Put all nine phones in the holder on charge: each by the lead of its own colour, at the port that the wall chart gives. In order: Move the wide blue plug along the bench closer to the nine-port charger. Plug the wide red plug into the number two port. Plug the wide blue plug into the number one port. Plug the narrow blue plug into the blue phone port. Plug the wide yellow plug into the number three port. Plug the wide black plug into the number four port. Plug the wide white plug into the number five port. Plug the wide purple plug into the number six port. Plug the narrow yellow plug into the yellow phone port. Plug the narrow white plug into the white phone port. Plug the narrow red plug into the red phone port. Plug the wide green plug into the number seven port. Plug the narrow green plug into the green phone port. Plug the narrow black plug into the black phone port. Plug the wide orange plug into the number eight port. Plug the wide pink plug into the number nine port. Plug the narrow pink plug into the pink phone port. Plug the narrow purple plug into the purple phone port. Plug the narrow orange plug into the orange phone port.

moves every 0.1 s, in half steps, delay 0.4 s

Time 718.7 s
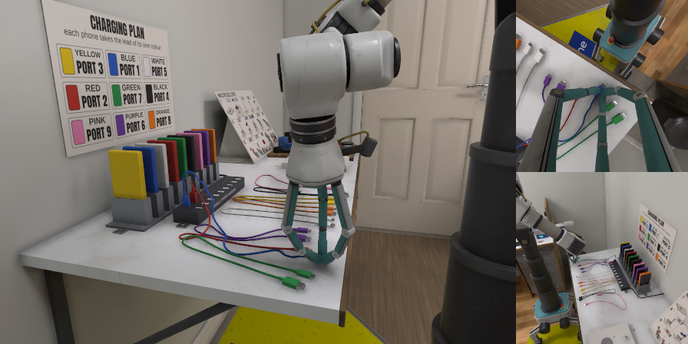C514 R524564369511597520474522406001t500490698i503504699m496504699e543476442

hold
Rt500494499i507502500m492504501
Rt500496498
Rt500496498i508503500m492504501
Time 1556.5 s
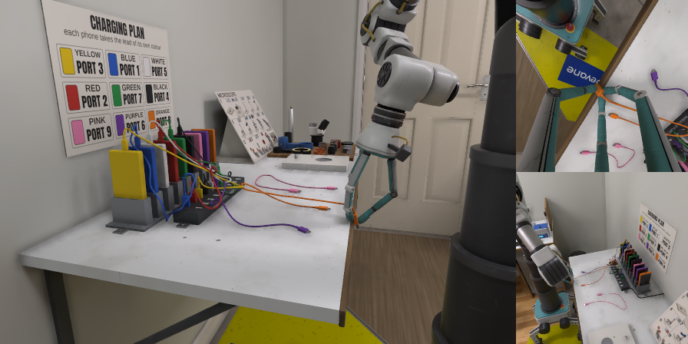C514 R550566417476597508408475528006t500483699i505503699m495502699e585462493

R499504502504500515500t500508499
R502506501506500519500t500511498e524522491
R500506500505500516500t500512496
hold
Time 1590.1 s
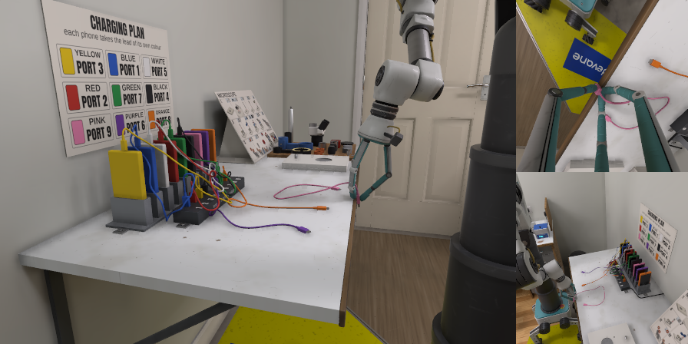C514 R561566453476597507407475528006t500482701i504501700m495502700e613437508

R496502502504500508500
R499504502507500518500t500509497
R500504500507500520500t500510497m501499500
R499504502504500515500t500511498
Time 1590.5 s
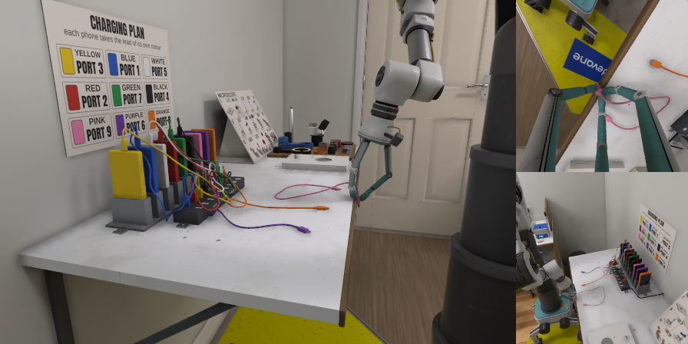C514 R561566453476597507407475528007t500484699i506504699m494503700e613437508

Rt500510498i499499500m501498499
Rt500509499
Rm501497499
Rt500509498m501498499
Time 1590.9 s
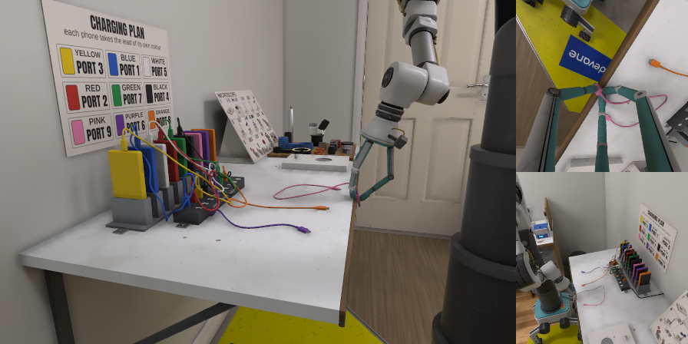C514 R561566453468594510410467527007t500484699i506504700m494504700e614439507

Rt500510497i499498500m501500500
Rt500510496i498498499
Rt500503499i499499500
Rt500509497i491494496m509495496
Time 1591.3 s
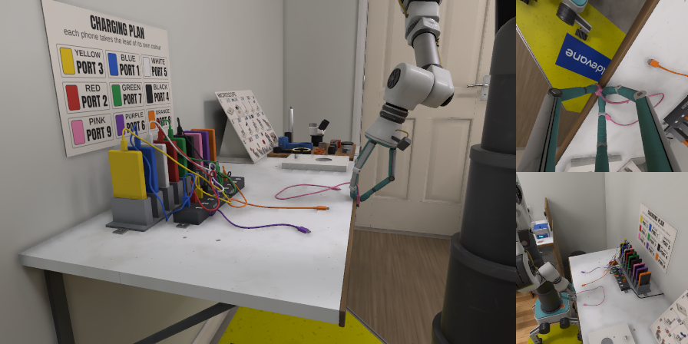C514 R561566453468594510410466527007t500484700i506504700m494503699e615438507

Rt500510497
hold
R499502502
R504502498
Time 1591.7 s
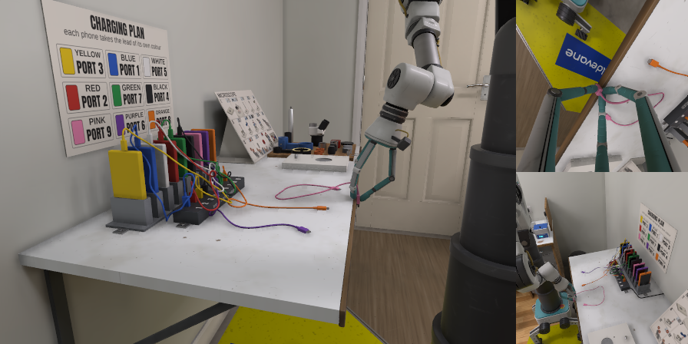C514 R561566453468594510410466527006t500483700i505503699m495502699e615438507

R507498498
R507488498
R504472501i491495496
R499456502t500510497i490494496m510494496
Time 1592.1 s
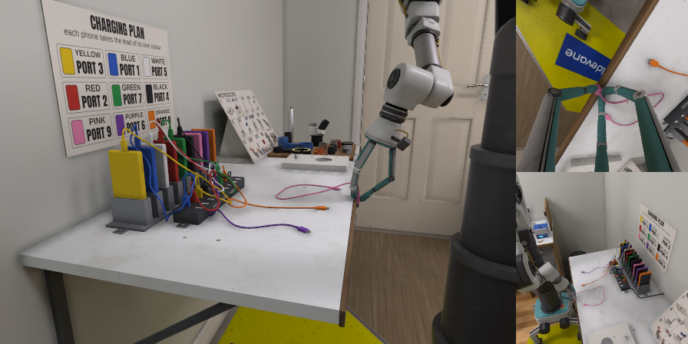C514 R561566453467594510410466527004t500484700i505502699m496502699e615438507

R494456501t500511497i489493495m511493495
Rt500512496i487493494m512493494
R498490499t500513496i486492494m514492494
Rt500514495i485491493m515491493
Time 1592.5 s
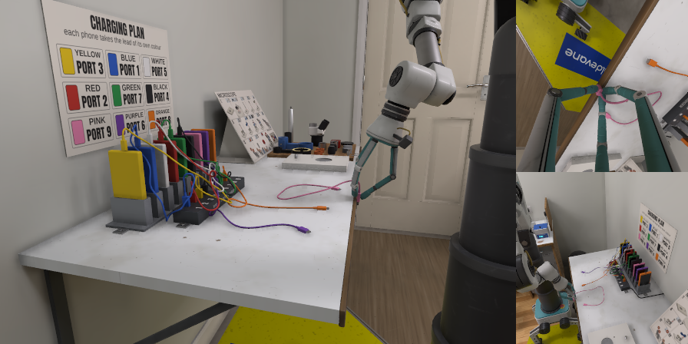C514 R562563453467594510410466527004t500485699i504503699m496503699e617436507

Rt500515495i483490492m516490492
Rt500516494i482489491m517489491
R491490506500492500500t500517494i481488490m519489491
R469470514501478498500t500518494i480488490m520488490
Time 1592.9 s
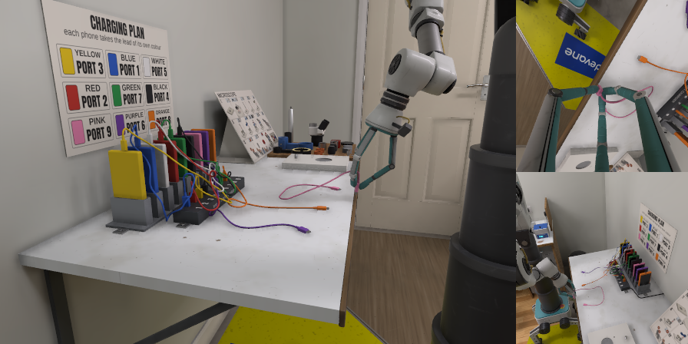C514 R561558453467594510410465527003t500486699i504503699m496503699e618434508

R448456523501464496500t500518493i478487489m521487489
R437452528501456496500t500519493i477486488m522486488
R433456530499454494500t500520492i476485487m524486487
R434462531502454494500t500521492i475485487m525485487
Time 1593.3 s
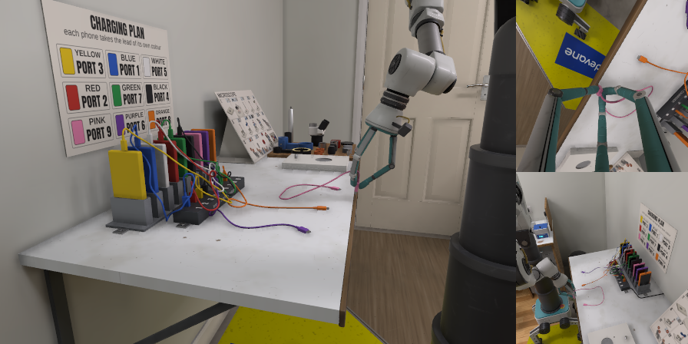C514 R560557454467594510410466525002t500487699i504503699m496503699e619432508

R436468529502454494500t500522491i473484485m526484486
R436474529502454494500t500523491i472483485m527483485
R437476531502454494500t500524490i471483483m528483484e472482507
R437478531502454494500t500525490i470482483m530482483e465486506
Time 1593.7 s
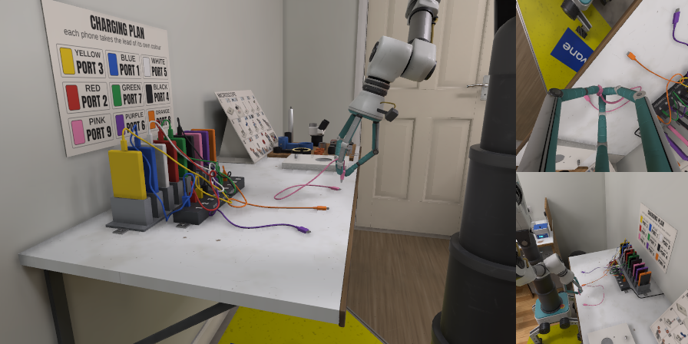C514 R548548459469595501405469498002t500487699i504503699m496503698e621424510

R437478531502454494500t500526489i469481482m531481482
R437480531500454493500t500527489i468480481m532481481
R436480529500454493500t500528488i467480480m533480480
R433480530502454494500t500529488i465479479m534479479
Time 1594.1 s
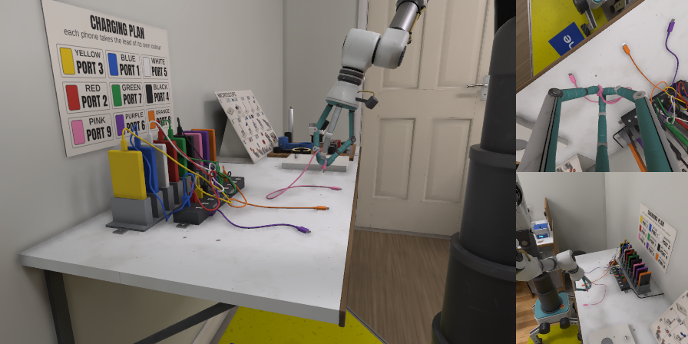C514 R537544464473596494408472472001t500488698i504503699m496503698e618421511

R428482529502454494500t500530487i464478478m535479478
R423486530502454494500t500531486i463478476m536478477
R418492529500454493500t500532486i462477476m538477476
R414498528500456493500t500532485i461476474m539477475
